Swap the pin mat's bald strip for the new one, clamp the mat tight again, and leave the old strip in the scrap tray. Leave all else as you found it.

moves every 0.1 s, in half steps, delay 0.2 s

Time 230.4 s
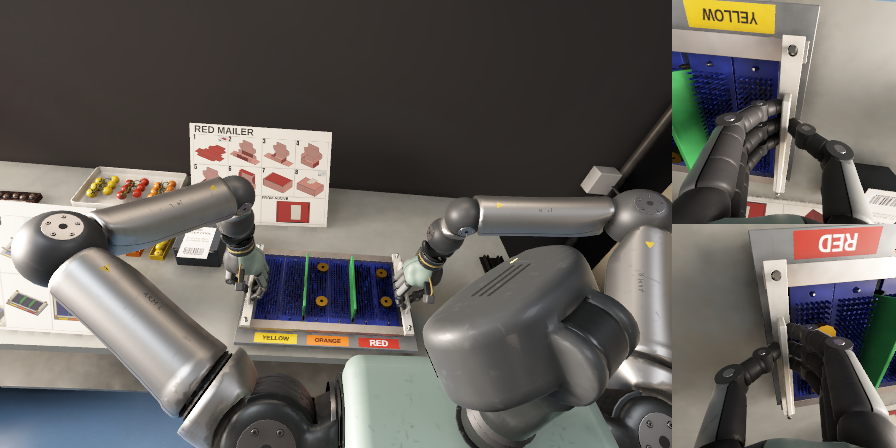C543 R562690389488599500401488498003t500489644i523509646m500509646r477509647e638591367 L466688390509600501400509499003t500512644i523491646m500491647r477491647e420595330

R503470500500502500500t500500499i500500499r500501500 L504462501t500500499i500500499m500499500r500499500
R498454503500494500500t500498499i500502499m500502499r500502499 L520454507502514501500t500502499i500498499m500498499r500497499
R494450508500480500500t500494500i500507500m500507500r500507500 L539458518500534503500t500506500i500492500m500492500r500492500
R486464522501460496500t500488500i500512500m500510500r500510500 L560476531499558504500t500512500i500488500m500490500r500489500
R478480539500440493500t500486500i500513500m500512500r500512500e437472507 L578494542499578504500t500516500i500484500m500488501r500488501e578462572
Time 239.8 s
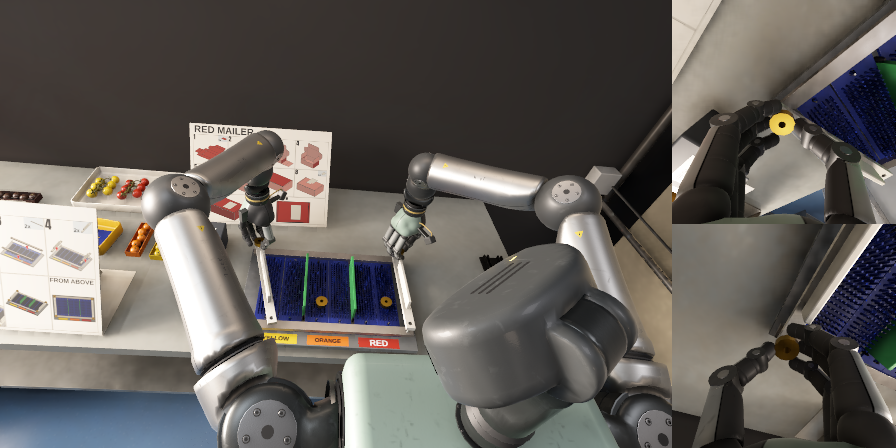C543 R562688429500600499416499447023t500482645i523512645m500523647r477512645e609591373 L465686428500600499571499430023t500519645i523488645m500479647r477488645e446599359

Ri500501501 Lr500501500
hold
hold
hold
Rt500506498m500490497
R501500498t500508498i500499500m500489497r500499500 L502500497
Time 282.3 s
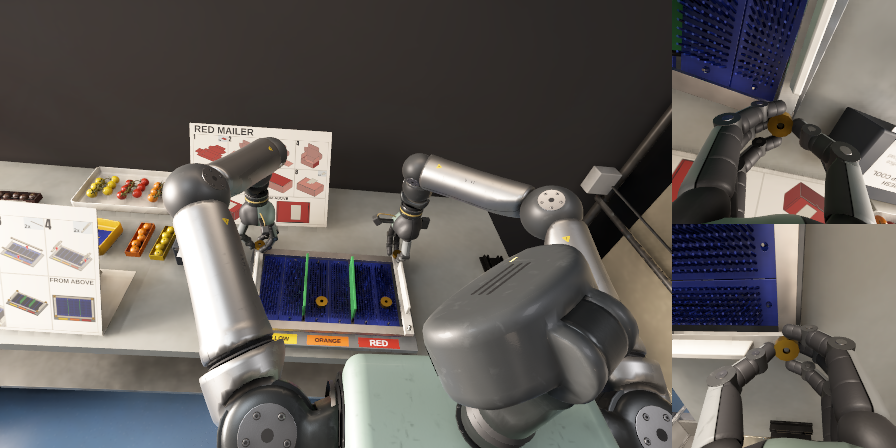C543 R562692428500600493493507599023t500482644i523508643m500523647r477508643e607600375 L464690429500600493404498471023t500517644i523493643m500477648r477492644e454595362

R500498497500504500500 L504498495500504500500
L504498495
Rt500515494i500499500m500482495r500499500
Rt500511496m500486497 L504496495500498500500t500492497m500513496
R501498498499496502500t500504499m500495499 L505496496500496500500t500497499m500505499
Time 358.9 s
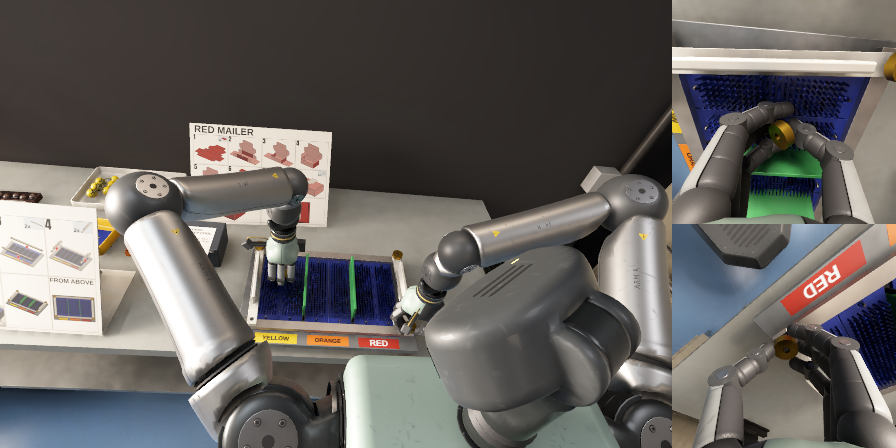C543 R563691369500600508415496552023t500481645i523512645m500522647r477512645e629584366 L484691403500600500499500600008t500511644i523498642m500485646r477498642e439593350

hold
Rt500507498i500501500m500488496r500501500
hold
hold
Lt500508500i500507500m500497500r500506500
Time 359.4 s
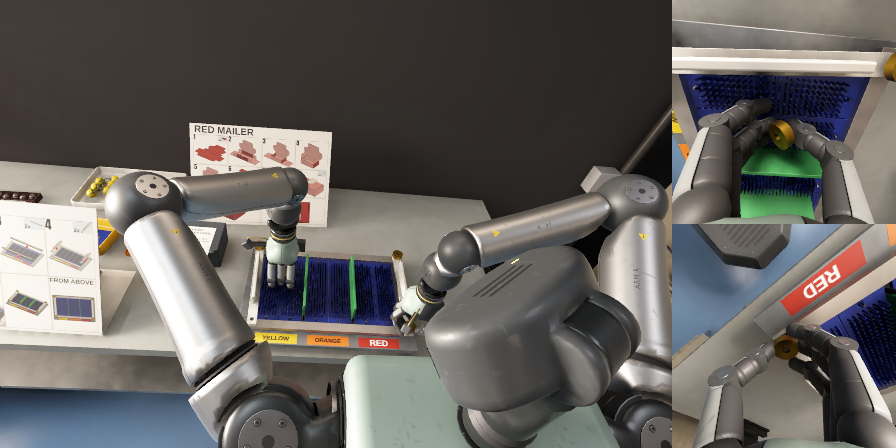C543 R563691369500600508415496552023t500481645i523512645m500522647r477512645e629584367 L484691403500600500499500600009t500511644i523476647m500485646r477476646e439593350

Rt500508497 Lt500512500i500503500m500492500r500503500
Rt500509497 Lt500514500i500499500m500488500r500499500
Ri500499500m500487496r500499500 Lt500513500i500493499m500486499r500493500
Li500494500m500492500
Li500496500m500497500
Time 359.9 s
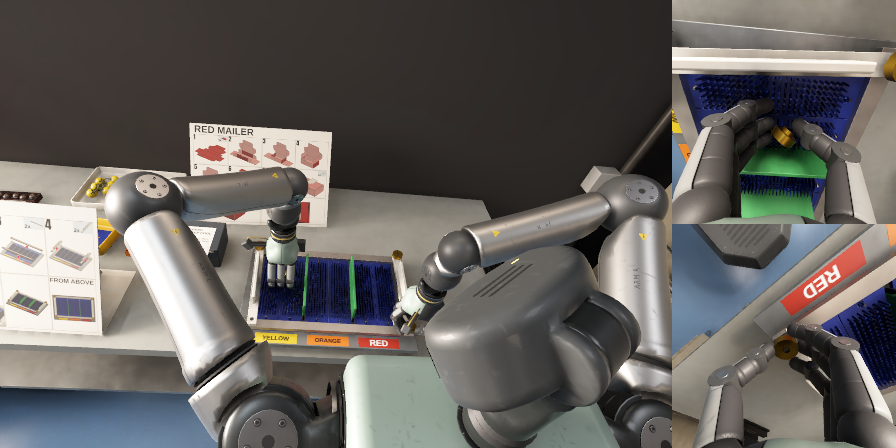C543 R563691369500600508415496552023t500481645i523513645m500522647r477513645e629584367 L484691403500600500499500600024t500520645i523478647m500479647r477478646e439593350

hold
hold
hold
Rt500508498i500501500m500488496r500501500
Rt500507498
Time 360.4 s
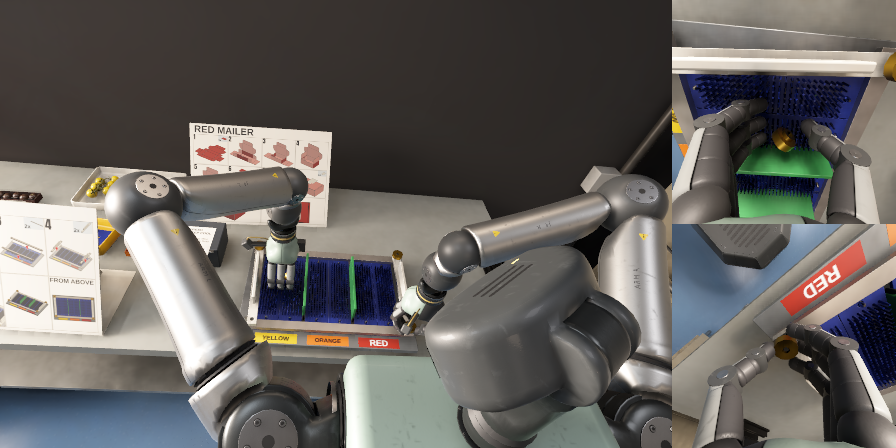C543 R563691369500600508415496552023t500481645i523512645m500522647r477512645e629584367 L484691403500600500499500600040t500529645i523473647m500471646r477472646e439593350

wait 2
Rt500508497 L501480498
Rt500509497 L501462498
Ri500499500m500487496r500499500 L502454497500502500500
Rt500510497 L503456492500506500500
L512470481500524500500
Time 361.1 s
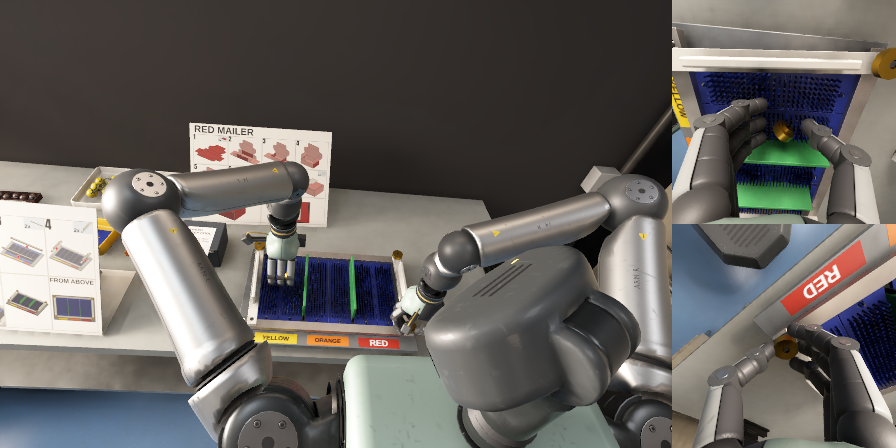C543 R563691369500600508415496552023t500481645i523513645m500522647r477513645e629584366 L484687404500600500499500600040t500529645i523473647m500472646r477472646e439591349

L520486467500542500500
Rt500509497 L524498463500548500500
Rt500508498i500501500m500489496r500501500 L524502463500550500500e502490497
Rt500507498 L516512472500534500500e506494502
L508524486500516500500
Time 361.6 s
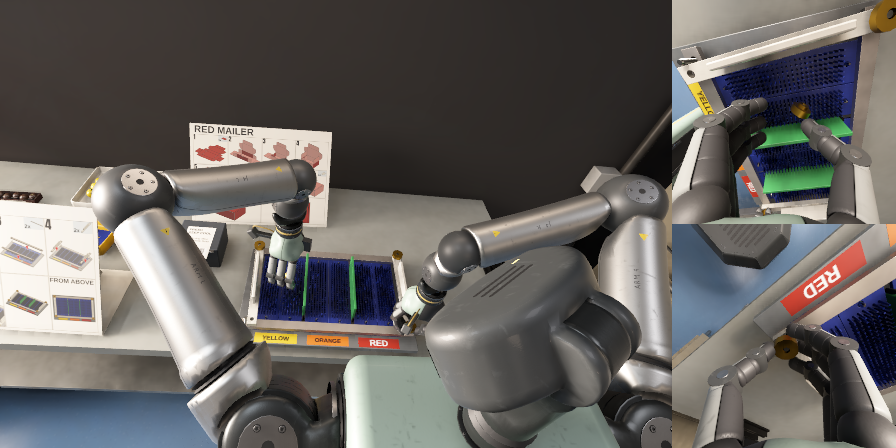C543 R563691369500600508415496552023t500482645i523512645m500522647r477512645e629584367 L488681397500600500530500595040t500529645i523473647m500472646r477472646e438587346

Rm500488496 L501528496
L497522500498502499500
Rt500508497 L492512504
L491502506
Rt500509497 L491498506
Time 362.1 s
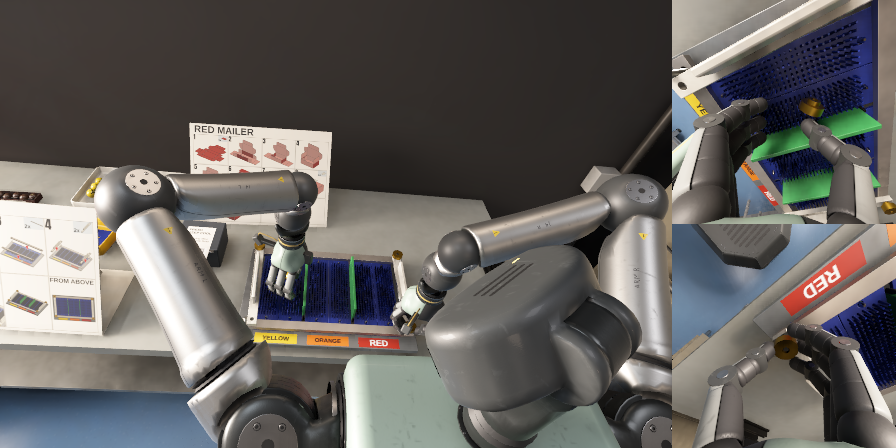C543 R563691369500600508415496552023t500481645i523513645m500522647r477513645e629584367 L489687395500600500542500591040t500529645i523473647m500472646r477472646e438588347

Ri500499500m500487496r500499500 L489498504
Rt500510497 L488498506
L490498507
L490498507
L491496506
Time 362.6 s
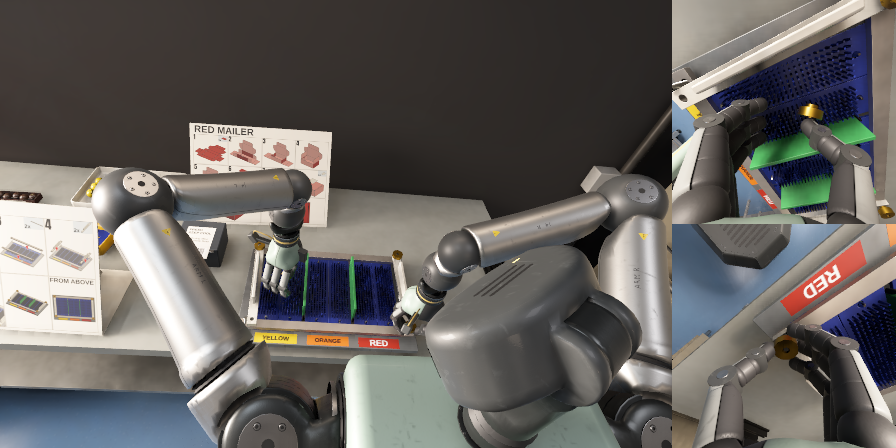C543 R563691369500600508415496552023t500481645i523512645m500522647r477512645e629584367 L486687397500600500542500591040t500529645i523473647m500472646r477472646e437589347

Rt500509497 L493484502
Rt500508498 L496470502
Ri500501500r500501500 L500464500
Rm500488496 L501466498
Rt500507497m500489496 L501480498
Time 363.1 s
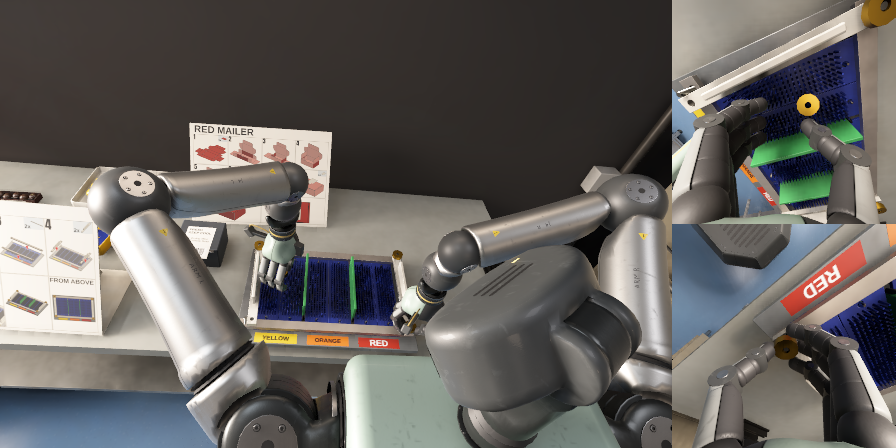C543 R563691369500600508415496552023t500481645i523512645m500522647r477512645e629584367 L484683398500600500542500591040t500529645i523473647m500472646r477472646e437588346

Rt500507498m500489497 L501492498
hold
Rt500509497i500499500m500488496
Rt500507498m500490497r500499500 Lt500499500i500501500m500501500r500501500
Rt500503499i500499500m500497499r500499500 L500498497500498500500t500498500
R498498499502502501500t500499500i500501500m500501500r500501500 Lt500491498i500505499m500505499r500505499
R498498499502504501500i500502500 L501498498500498500500t500499500i500501500m500502500r500502500
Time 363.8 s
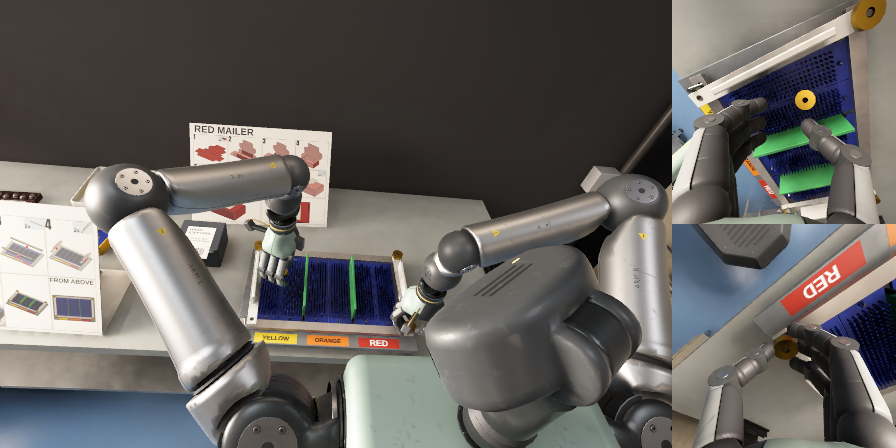C543 R563691369500600508415496552023t500481645i523512645m500522647r477513645e629584367 L484679399500600500542500591040t500529645i523473647m500472646r477472646e437586345

R501496498t500499500m500501500r500502500 L500500500502496501500t500493498i500504499m500504499r500504499
R501482498500498500500i500502500m500501500r500502500 L498500503502492501500t500503501i500499501m500499501r500499501
R500462500t500497500i500504500m500503500r500504500 L496498509499486502500
R501450508500506500500t500493500i500509501m500506500r500509501 L489496517499476502500m500499501
R502448524498518499500t500493499i500510501m500505499r500510501e503472482 L485498526500464503500i500499500
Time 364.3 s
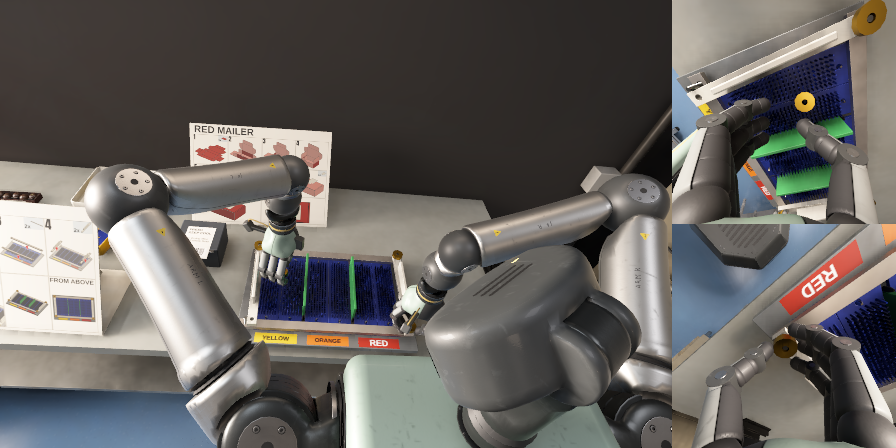C543 R563690369500600509416495554027t500479646i523513645m500523648r477514645e629583366 L484679399500600500539500592031t500524644i523476646m500475646r477476646e437586345

R500464553497538498500i500508501m500502499r500508501e489486494 L479498534499450504500
R499484577495554496500i500505500m500499499e480506510 L476498542499440504500
R498496594494566498500t500499500i500503501r500503501e471518518 L472498547498436503500
R499498603494572498500r500502500e464522520 L471498548498432503500
R499498603494574501500m500499500e457524523 L472498547498430503500e540502530
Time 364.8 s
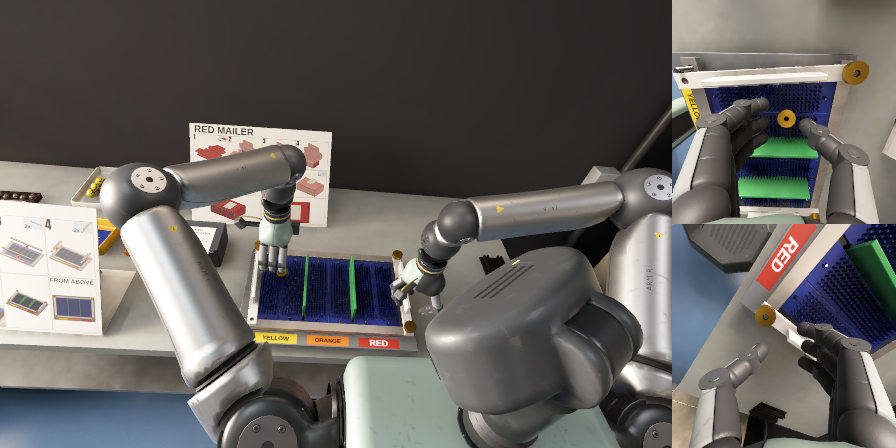C543 R562679381503600506432498573038t500472645i523524646m500528647r477524646e628579364 L478679407498600498500502600036t500527645i523474647m500474647r477474647e440588349

R501498601494572501500e448514516 L473496545498432503500e545496530
R502496602496572502500e439516517 L475494546499436504500e543508533
R499496600496570502500e439530521 L476496542498440503500e540522533
R499498590498564503500e439538521 L479498534498450503500e536522532
R500500576499552502500 L485498526499460502500e537514528
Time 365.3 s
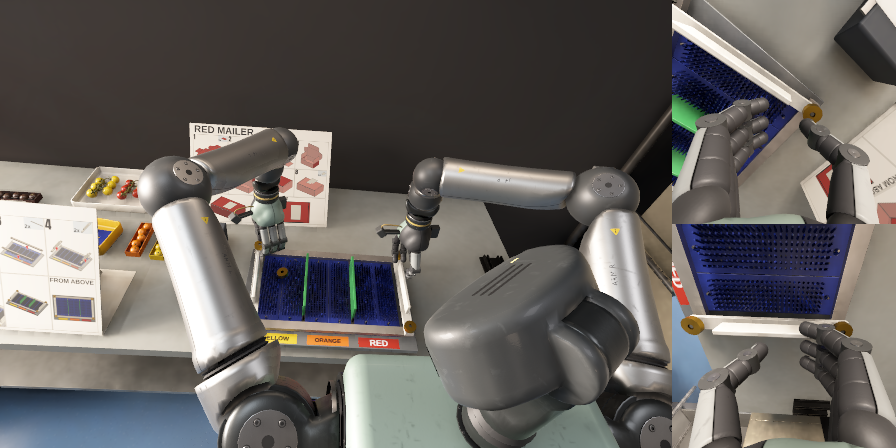C543 R562679407505600496489505599037t500472645i523526647m500526647r477526646e616584369 L471679420498600494444504583036t500527645i523474647m500474647r477474647e449589356

R502502550500536503500 L489498517499470502500e533508520
R502504527502522501500 L493496510500482500500e525504514
R504504511502510501500 L499496502500492500500
R502500501
hold
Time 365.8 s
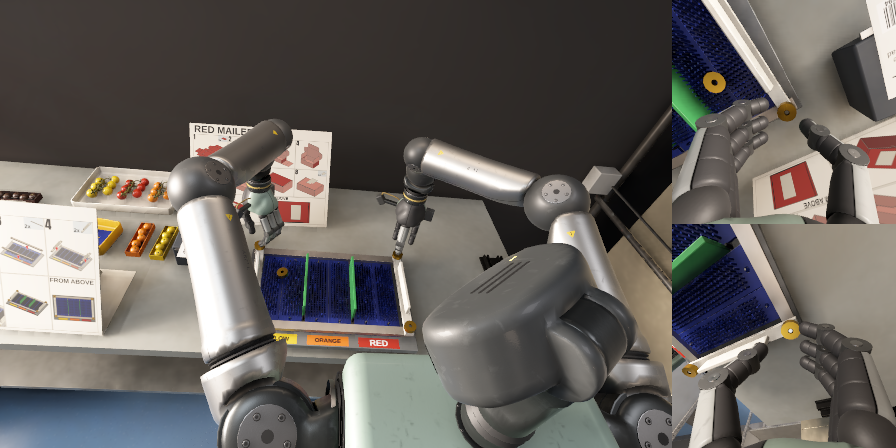C543 R561680428500600491538508592037t500472645i523526647m500526647r477526646e604592372 L466679429500600491416505553036t500527645i523474647m500474647r477474647e456592362

hold
hold
hold
R505500496
hold
hold
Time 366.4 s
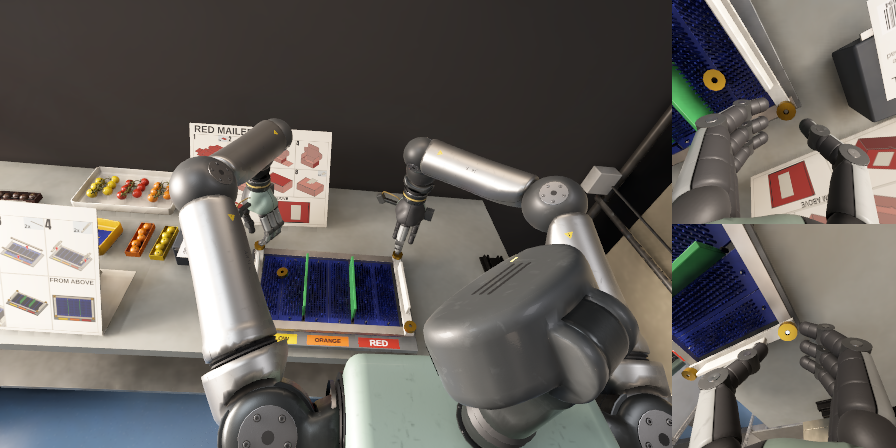C543 R561681429500600491539508592037t500472645i523526647m500526647r477526646e604592372 L465679429500600491415505553036t500527645i523474647m500474647r477474647e457592362

hold
R502514497t500501500i500499500 L501512498502492501500t500499500i500501500m500501500r500502500
R501528498t500506499i500496499m500497500r500497500 L501526498500484503500t500494499i500504499m500504499r500504499
R502538501t500501500i500498500m500499500r500499500 L501536498499482502500t500499500i500501500m500501500r500502500
R502540501t500505499i500497500m500497500r500498500 L503540500502484501500i500501500m500501500
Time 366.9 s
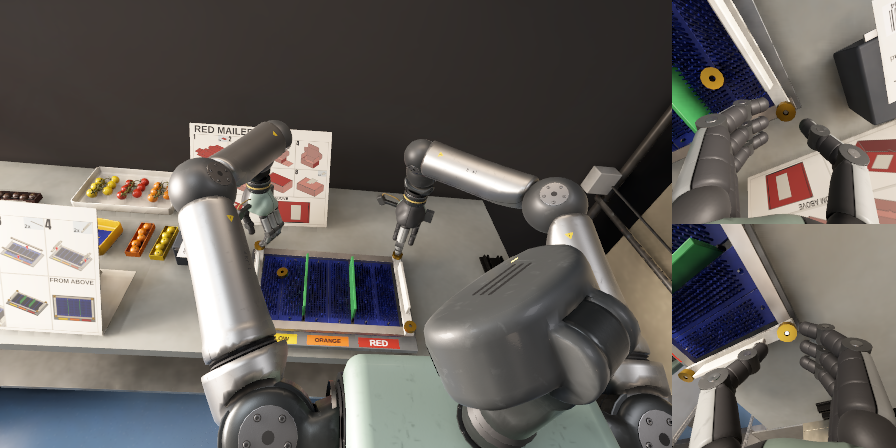C543 R562683429500600491539508592036t500472645i523525647m500526647r477526646e604593373 L465681429500600491413504549035t500527645i523474647m500475647r477475647e456592362

R504534498t500499500i500501500m500499500 L501534498502490501500
R502524497i500501500 L502524497
L504510498
R502502497 L504502495
hold
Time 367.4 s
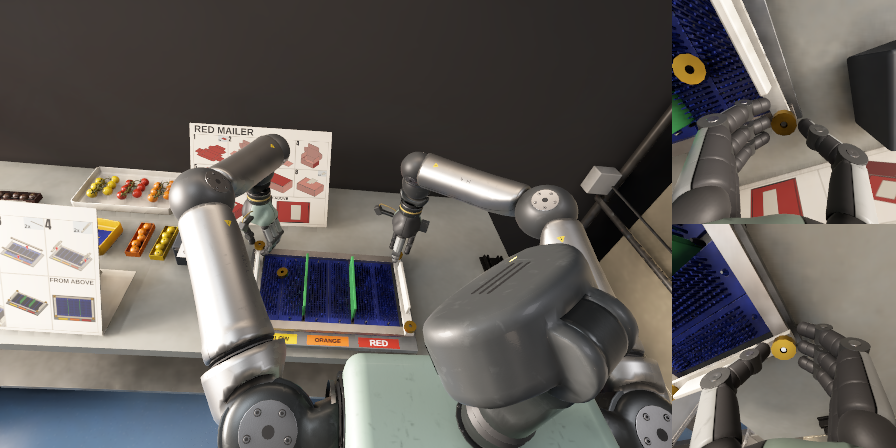C543 R561692429500600491539508592032t500475645i523524647m500524646r477524646e604599375 L465690429500600491409504540032t500526645i523476647m500476647r477476647e455598363

Rr500501500
Rt500501500i500498500m500499500r500499500 Lt500499500i500502500m500502500r500502500
Rt500504500i500495500m500495500r500495500 L501498498t500495500i500505500m500505500r500506500
Rt500508500i500491500m500492500r500492500 Lt500492500i500508500m500508500
Rt500510500i500495500m500490500r500490500 Lt500490500i500505500m500505500r500506500
Rt500499500i500495500m500501500r500496500 Lt500501500i500505500m500500499r500506500
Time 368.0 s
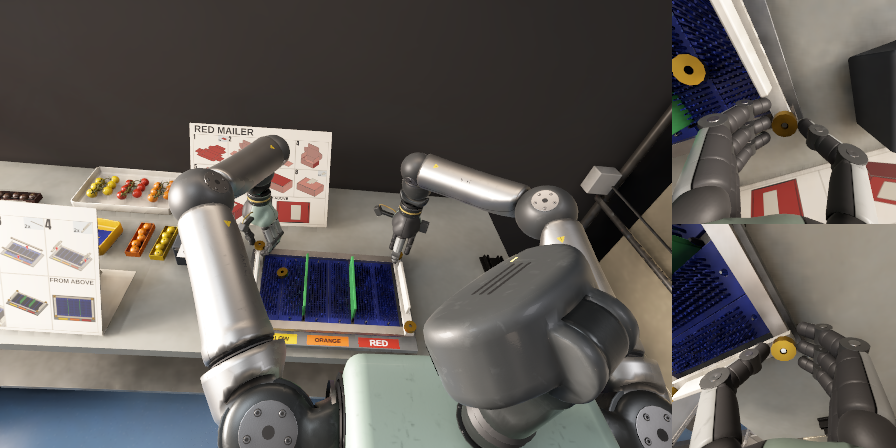C543 R561692429500600491539508592032t500474645i523523647m500523646r477524646e604599375 L465690429500600491409504540031t500526645i523477647m500477647r477477647e455598363

Ri500495500m500501499r500496500 Lt500499500i500502500m500502499r500503500
Rt500515495i500493498m500490497r500495498 Lt500485494i500507498m500511497r500507497
Rt500530486i500487494m500482494r500488495 Lt500470486i500513494m500518494r500513494
R504498495500498500500t500539478i500483491m500477491r500483492 L502498497500498500500t500461477i500518491m500523491r500518491
R502498494500490500500t500536479i500487493m500476490 L501498496499488502500t500464479i500514494m500524491r500513494
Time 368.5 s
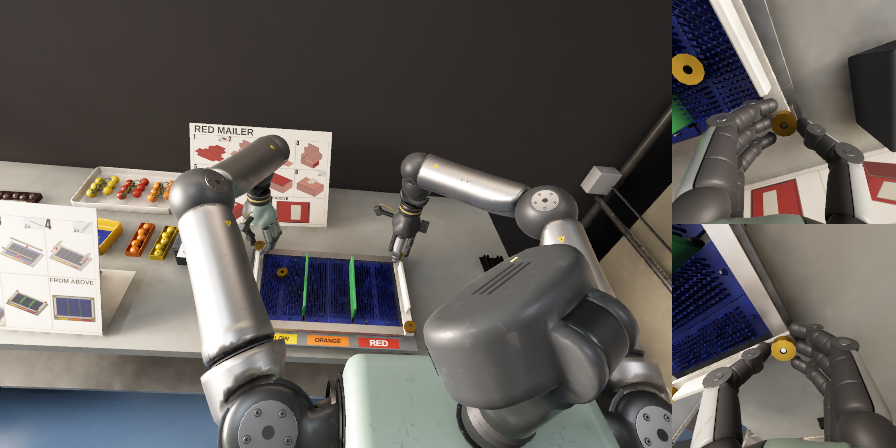C543 R561692429500600491539508592025t500477645i523514646m500520647r477514646e604599375 L465690430500600491409504540026t500522645i523485646m500479647r477486646e455599363

R502498494502478501500t500534480i500492497m500472489 L499496494500474503500i500509497m500528489r500508497
R505498496500462503500t500531481i500497500m500468487r500498500 L502496491499458504500m500530489r500502500
R506498499499446504500t500529483i500499501m500467488 L504496491500442507500t500468481i500507497m500531487
R507498500500426507500t500528484i500500501 L506496492501418508500t500469482i500504498m500532487e502502501
R509496502498410509500t500526485i500501501m500466487 L508496493500402510500t500473484i500502499m500532487e506500502
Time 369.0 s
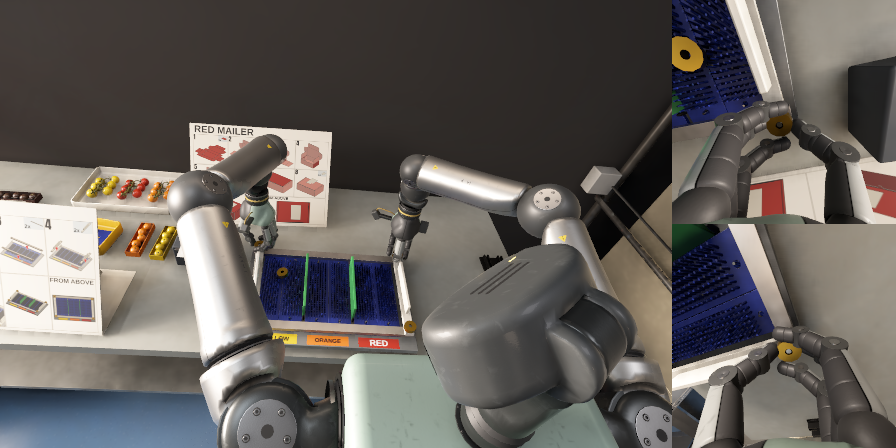C543 R561692428501600492523508597021t500486643i523497639m500525647r477498639e605598375 L464690430500600491403502523022t500515643i523497642m500476647r477502639e454600364

R509498502498402509500t500525486i500502501m500467487e490492497 L509496494500394510500t500475486i500500501r500499500e505504504
R508498503500402510500t500523488i500502501m500468488r500501501e493500500 L511498496501394511500t500477488m500532488r500498501e503502502
R506498505500402510500t500522489i500503501r500502501e492506501 L510498497501392511500t500478488i500498501e504504505
R504498505498400509500m500469488e488508503 L511498499500392510500t500478488m500531488r500498501e509502504
R502498507500402507500t500521489e486506502 L510498500500394510500t500479489m500530489r500498501e511502506
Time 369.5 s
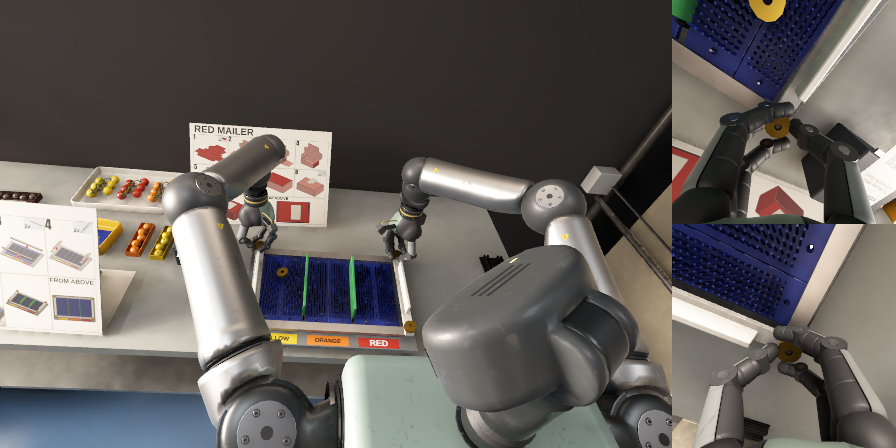C543 R562692427500600492445507583022t500486643i523498640m500525648r477498640e605594373 L464690428500600492421495439022t500514643i523501640m500474648r477502639e453600363

R501498506500402507500t500520490e487504500 L505500504500392513500i500498500m500527490e512504507
R499498504500402507500m500470488r500500499e487506500 L506500502499392512500m500528489e512504507
R499498504501402508500e489506502 L506498502500392510500t500479489e511504508
R498498503501402508500e489504502 L505498504500394510500t500478489m500529489r500501500
R496496502500408507500t500522489i500498499m500468488r500500501e487504500 L503500502500400510500
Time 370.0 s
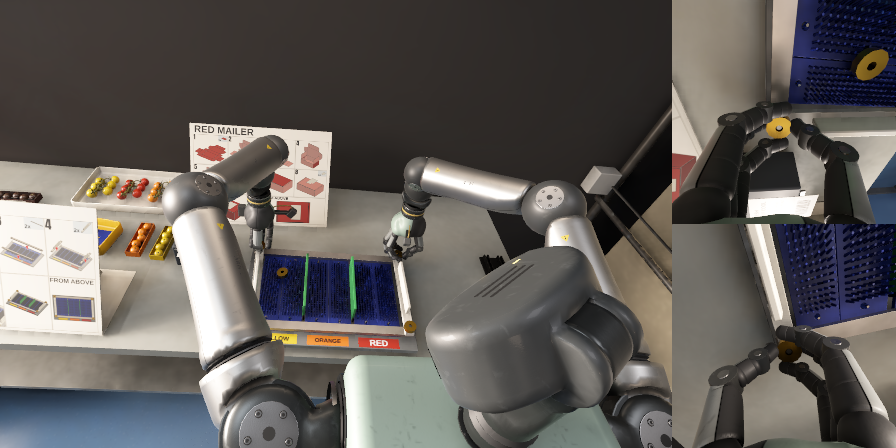C543 R563692428500600492400501506021t500486643i523501641m500525648r477499640e604595373 L466690428500600492510492401022t500515643i523499641m500475648r477500640e452600363

R494496501501442506500t500523489m500467487r500499501 L502500501501436506500t500476488i500502500m500532488r500503499
R496498499500478503500
L500498497500496500500
Rt500520491i500501501 Lt500477489r500501499
Rt500514494m500475492r500501500 L498500499t500484493m500524492
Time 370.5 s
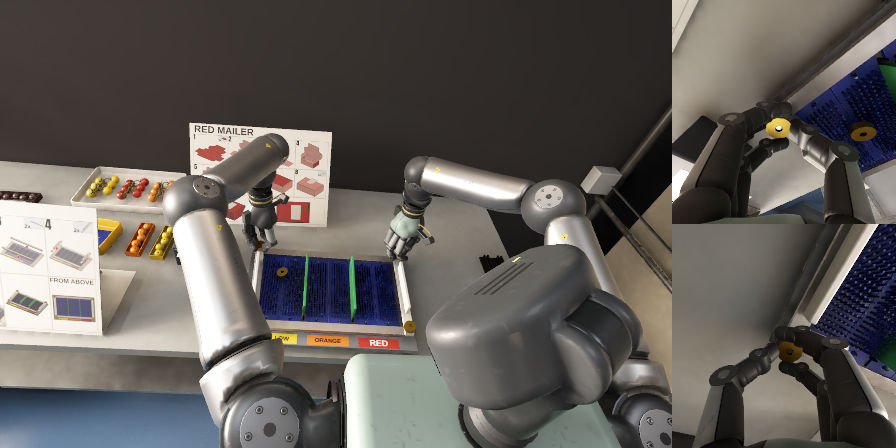C543 R563692429500600492415496448021t500486643i523499640m500525649r477499641e604595373 L467690428500600492570494429022t500514643i523499641m500475648r477501640e452602363

R494496495500502500500t500505498i500501500m500491498r500501500 L496498499500502500500t500494498m500509498r500499500
R494494495500504500500t500500499m500501500 L493498500500504500500t500500499i500499500m500499500
R492494494500506500500t500500499 L492496501498508499500t500500499r500498501
R492492494500512500500t500500499i500501500m500501500r500501501 L493494500498514499500t500499499i500498500r500498501
R492492494501532498500i500502500m500501500r500502500 L494494501500534497500t500498499i500498500m500498500r500498501
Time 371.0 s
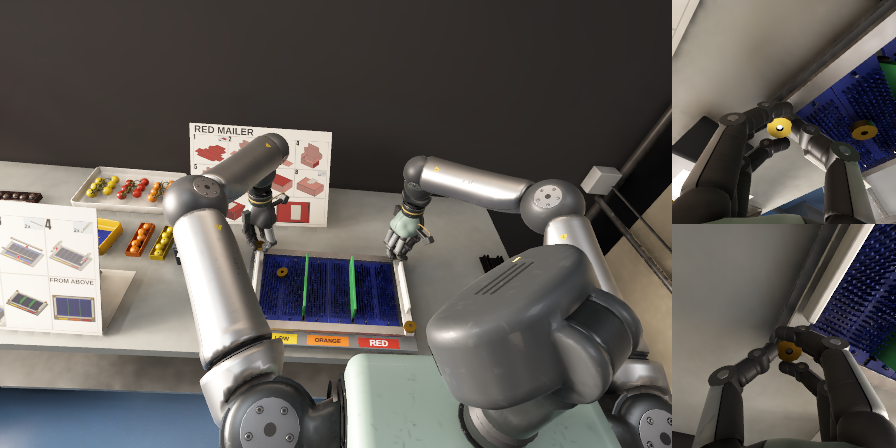C543 R563692429500600492414496449025t500484643i523500640m500526649r477499641e604595373 L466689429500600492569494428025t500517644i523500641m500474648r477501640e452602363

R495492494501552496500t500500499i500503500m500504499r500504500 L494492501501556496500t500500499i500496501m500496500r500496501
R495492494501572496500t500496500i500512503m500505499r500512503 L496492499502580494500t500504499i500488503m500494499r500487503
R496496495499584494500t500493501i500518505m500503499r500519505 L497494498502594491500t500506499i500482504m500496499r500477505e516482502
R499500494499592494500t500492501i500518505m500499499r500518505e491516506 L498496499500602490500t500506499i500483504m500500499r500478505
R500500497500592493500t500492501i500513504m500497499r500513503e492506501 L500496500500600493500t500505500i500488503m500502499r500486503
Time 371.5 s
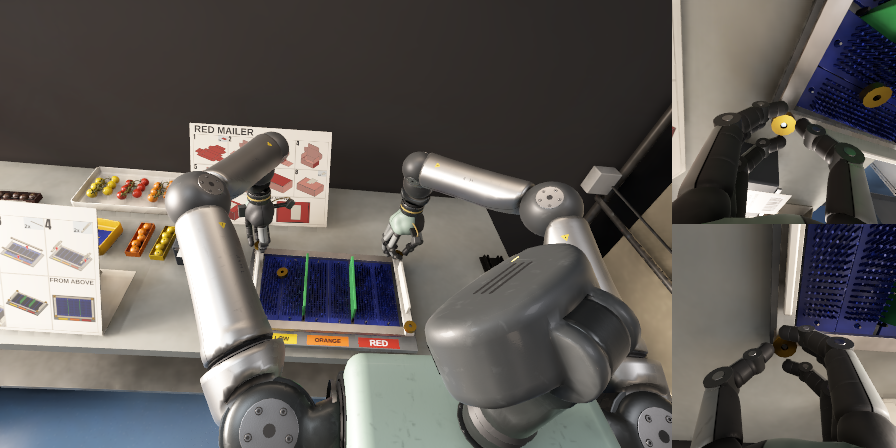C543 R562690429500600492400499493034t500478644i523507642m500530648r477506642e605596374 L465689429500600492525492403036t500523644i523492642m500470648r477494642e453600363

R502498497500592493500t500497500m500496499r500508501e492506501 L503496500500600493500t500501501i500493502m500504500r500494502
R502500497500594493500t500501500i500504501m500496499r500504501e492506501 L504498495499602492500t500499501m500504500e515496504
R502500497500592493500e492504501 L502498497500600490500i500498501m500504500e506506505
R501498498500592493500m500498500e492506501 L502498497500602490500m500503500
R501498498500592493500i500501500r500501500e493506502 L502498497500602493500i500499500e509504504
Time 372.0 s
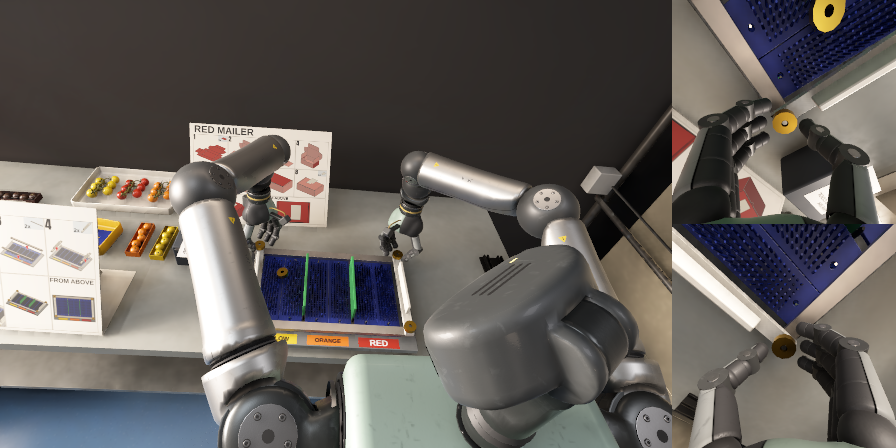C543 R561690429500600492431506572036t500473645i523523647m500526647r477523646e604598375 L465688429500600492435494425036t500527645i523477646m500473647r477476647e456595362

R502498497500592493500 L502498497500600493500e505512506
R502500497500592493500 L501500496499598492500m500501500e505512506
R504502498502588494500e498510503 L502500497499596492500
R504506498501566496500 L502504497500574493500e508504506
R504506495500542497500 L504506495501546496500e502514507
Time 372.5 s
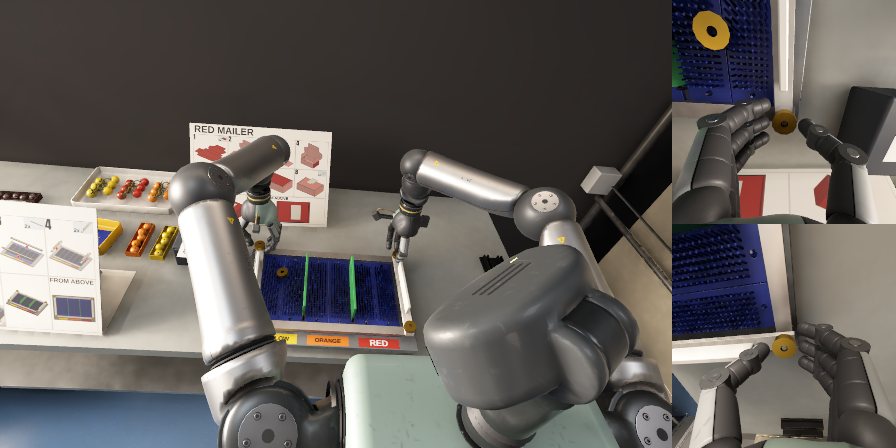C543 R561690429500600492504508600033t500474645i523524647m500525647r477524647e604600375 L465688429500600492400500501033t500526645i523476646m500475647r477476647e456595362

R501504496500520500500 L501504496501522498500
R501500498500506500500 L501500498500506500500
hold
hold
R504498495502496501500t500501500i500498500m500498500r500498500 L500498497500496500500t500498500i500501500m500502500r500502500
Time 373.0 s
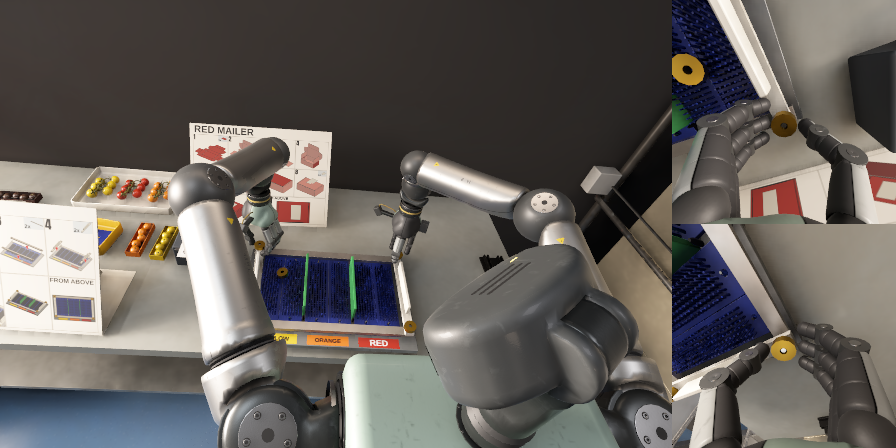C543 R561692429500600491539508592033t500474645i523524647m500525647r477524647e605602376 L465690429500600492409504540033t500526645i523476646m500476647r477476647e455595363

R502498494502492501500t500504500i500495500m500495500r500495500 L500498497502492501500t500495500i500504500m500505500r500505500
R502498494500490500500m500495500 L500498497502490501500m500505500r500505500
R499500494500490500500t500504500i500495500m500495500r500495500 L500496497499490502500t500495500i500504500m500505500r500505500
R499500494500488500500t500504500i500495500m500499500r500495500 L500498497499486502500t500501500i500504500m500501500r500505500
R502500494500478503500t500504500 L500498497500476503500t500501500i500504500
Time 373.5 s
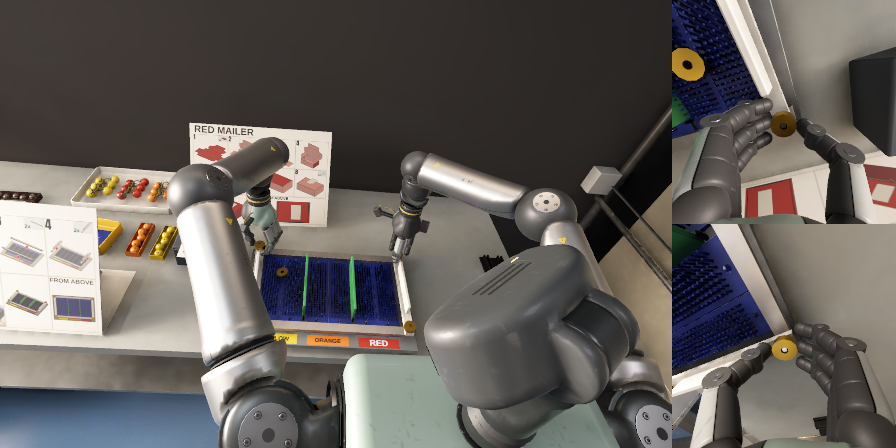C543 R562692429500600492534507594028t500476645i523520647m500522647r477521647e605601375 L465690429500600492407503536027t500523645i523479646m500478647r477479647e455596362

R502498494499460504500t500504500 L498498496502456504500t500492498i500502499m500506498r500503499
R504498495499442504500t500506498i500497499m500493498r500497499e491488496 L501498496501436506500t500477491i500509497m500514495r500509496
R501498496501424506500t500519491i500490496m500485495r500490496 L499498494500418507500t500466482i500515494m500522492r500516493
R504498495500412507500t500529484i500484493m500478492r500484493 L501498496501404508500t500467481i500515494m500523491r500515493
R505498496500410507500t500527486i500488495m500479493r500488495 L506498495501400508500t500471484m500526491r500510496e502510504
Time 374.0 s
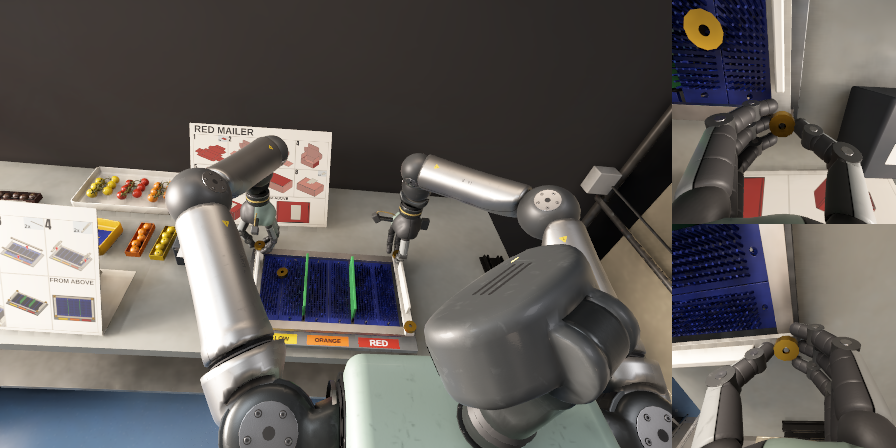C543 R562692428500600492496508600025t500481644i523515646m500523647r477515646e605599375 L464690429500600492400500494022t500518644i523486645m500478647r477488644e454598363

R503496500501408508500t500524488i500493497m500477492 L508496496501398508500t500477488i500503500m500526492r500502500e510504507
R502496501501408508500t500521490i500499500r500499500e491498498 L508496499500400510500t500481491i500498502m500522494r500498503e511504509
R502498501500408507500t500517492i500502501m500480494r500502501 L508498499500400510500t500484493i500495503m500520495r500495503e512500507
R500498503500406507500t500515494i500503502m500482495r500503502e489504501 L507498500500398510500t500486494i500494502m500518495r500495502
R499496502500406507500t500512495i500504502m500483495r500504502e492514504 L507498500501400508500t500489495i500494502m500516496r500494502e511504509
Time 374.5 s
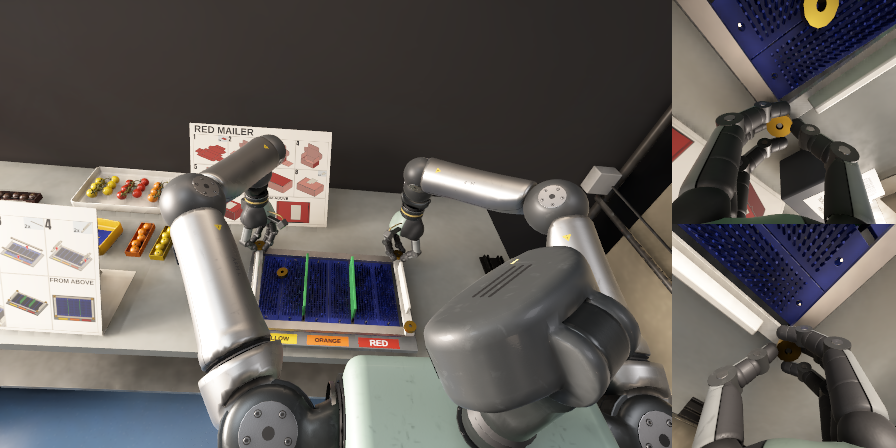C543 R562692428500600493427505568022t500485643i523502641m500524647r477502641e605594373 L464690428500600493440494420022t500515643i523497641m500476647r477499641e452600362

R499498502500408507500t500511496i500504502m500481494e492512504 L506498499501400508500t500491497i500494502m500514497r500494502e511502506
R500498500500408507500t500510496m500482494r500503501 L506498499500400507500t500492497i500495502m500512498r500495502
R498496499501408506500t500509497i500503501m500483495r500503501e487504500 L506498499500400507500t500490496i500497501m500514496e510508510
R498498499501416506500 L504500498500406507500
R500498497499446504500e490508503 L504500498501440506500m500513497
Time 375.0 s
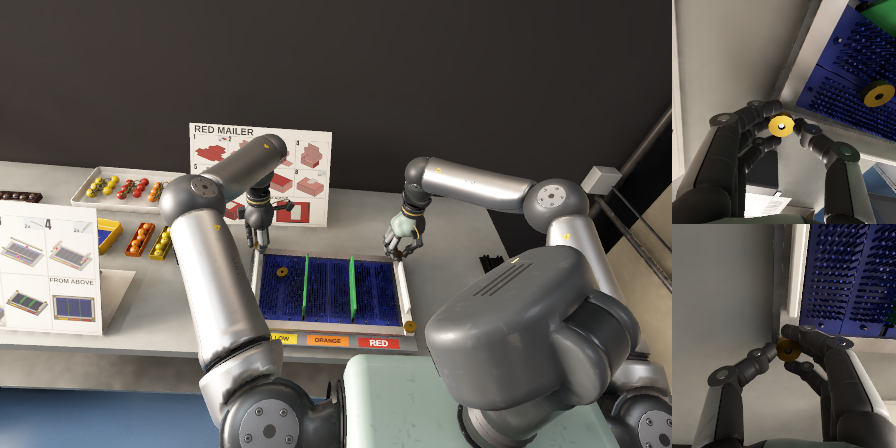C543 R563692429500600493401498485023t500484643i523506643m500524648r477506643e605594373 L465690428500600493533493406023t500518645i523489644m500477647r477491644e451601362

Rm500484495 L501500498500480503500
R500498497500498500500 Lt500488496i500501500r500501500
Lt500488495m500513496
Lt500491497m500510498
L501498498t500497499i500499500m500504499r500499500
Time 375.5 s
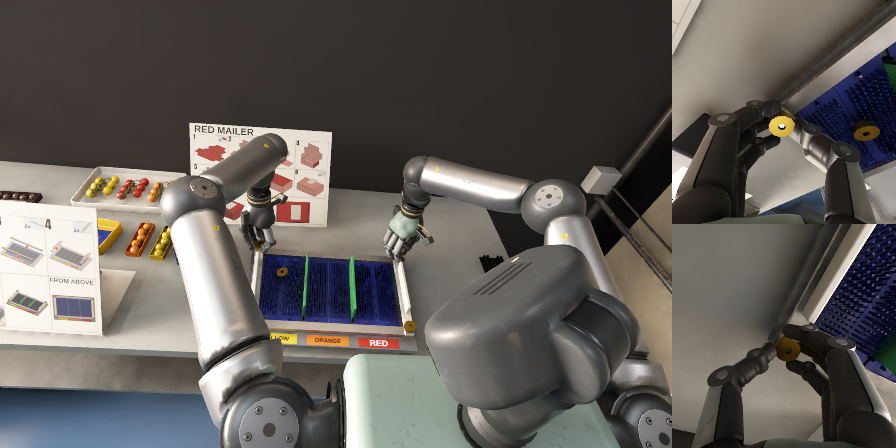C543 R563692429500600493416496447023t500483644i523508644m500524648r477508644e604595373 L466690429500600493571495430023t500518645i523488645m500478647r477490645e451602362

L500498500498506499500t500501500m500499500
L500496500500510497500i500498500r500498500
L500494500501516498500t500501500i500498500m500499500r500498500
L500492500501536498500i500498500m500499500r500498500e516488505
L500490500501558496500t500502499i500496500m500497500r500496500
R501498496 L500492500499578494500t500504499i500492501m500495500r500491501
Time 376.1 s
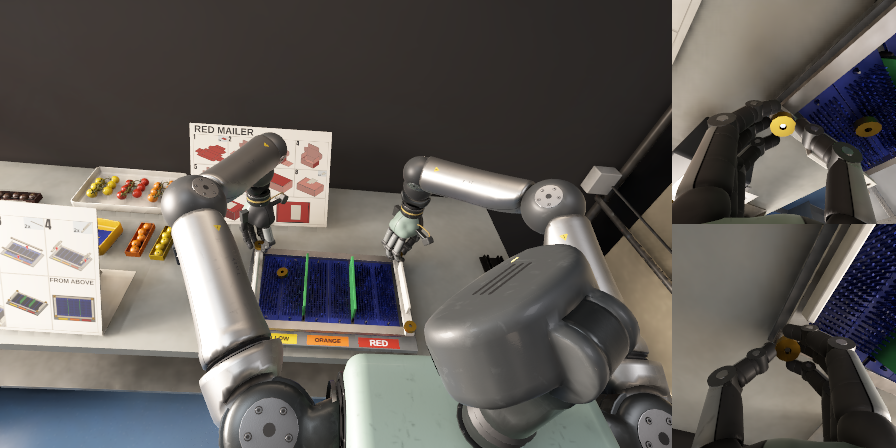C543 R563692429501600493415497447023t500483644i523508644m500524648r477508644e604594373 L465689429500600493566494425027t500521645i523487645m500477648r477489645e451602363

L498496499500592493500t500504499i500492501m500497499r500490501
L501498498500598493500t500503499i500493501m500500499r500492501e518484503
L502498497499598492500i500496501m500502499r500495501
L504498495499600492500t500501500m500502500r500497501
L502498497500600493500t500499501i500498501e509498504
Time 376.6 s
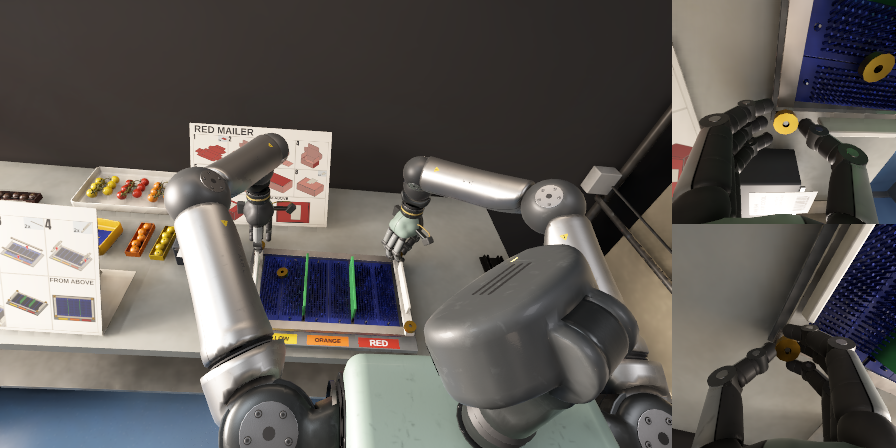C543 R563692429501600493415497447023t500483644i523508644m500523648r477508644e604594373 L465688430500600493496493400035t500526645i523479646m500473647r477479646e454596362

L502498497500600493500t500499500
L501498496499602492500t500499500m500501500e506506505
L501498496499602492500
L501498496499600492500e506508505
L502498497502602491500e504508505
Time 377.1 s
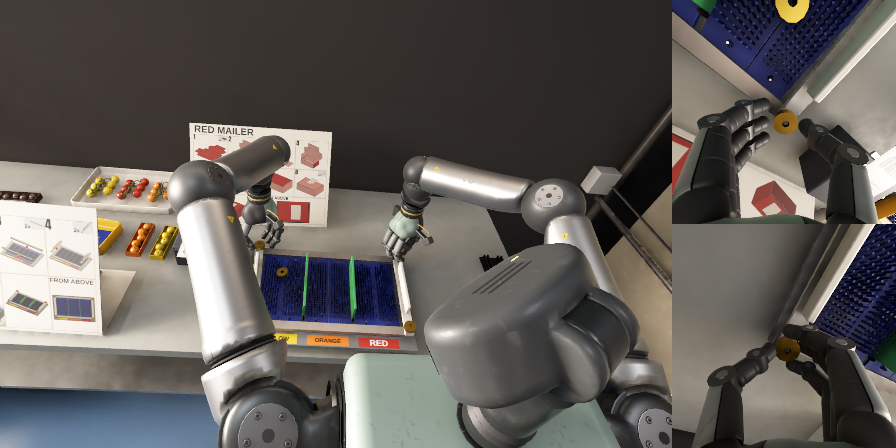C543 R563692429501600493415497447023t500483644i523508644m500523648r477508644e604594373 L465688429500600493415496447034t500526645i523476647m500475647r477476647e455594362

L501502496500596493500e504510505
L502504497499574494500
L502506497500546497500e507514508
Rt500509497m500483494 L502504497501522498500
hold
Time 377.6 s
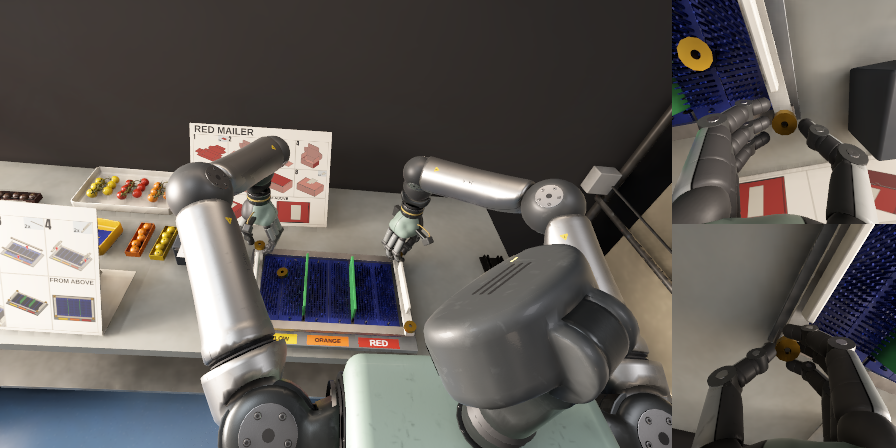C543 R563692429501600493415497447023t500483644i523508644m500523648r477508644e604594373 L465689429500600492405503530033t500526645i523476647m500476647r477476647e455595362

L501498496500500500500
hold
hold
hold
L501498498500496500500t500497500i500504500m500504500r500503500
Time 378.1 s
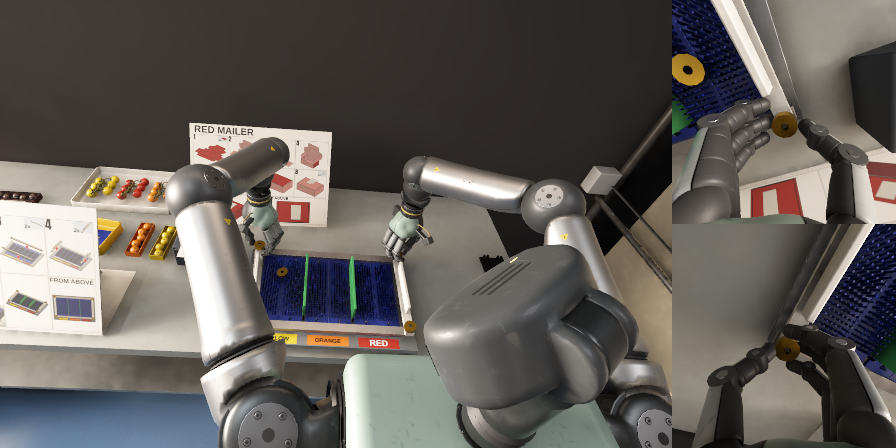C543 R563692429500600493415497447023t500483644i523508644m500523648r477508644e604594373 L465690429500600493408503540033t500526645i523476647m500476647r477476647e454596362

L498496499500494500500t500495500i500505500m500505500r500505500
L500496497502492501500i500505500m500505500
L500498497502490501500t500495500i500505500m500501500r500505500
L498498499499484502500t500494498i500503499m500505498r500503499
L497498498499476502500t500480491i500510496m500513495r500509496
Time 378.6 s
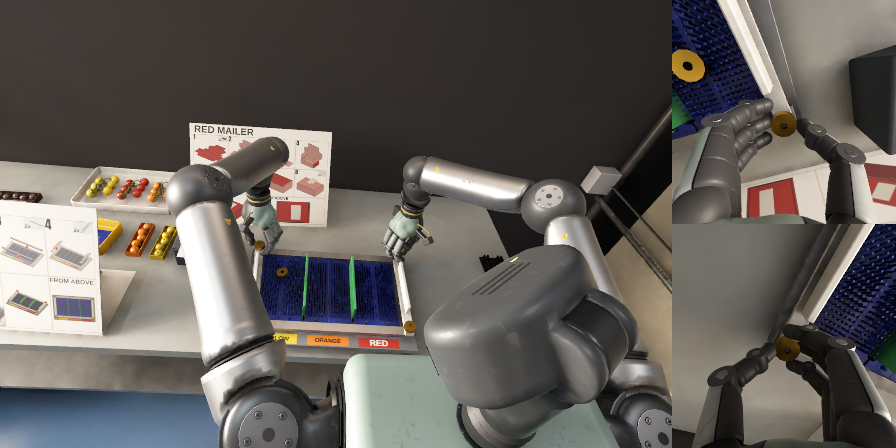C543 R563692429500600493415497447023t500483644i523508644m500523648r477508644e604594373 L465690429500600493407503537028t500524645i523479647m500478647r477479647e454596362

L500498497502456504500t500468483i500516493m500521492r500516493
L499498494501436506500t500466481i500517493m500524491r500516493
L503496492500416507500i500512495m500527490r500512495
L508496493501404508500t500471484i500506499m500531489r500506499e501518508
L508496496501400508500t500475486i500499502m500532488r500501501e505504504
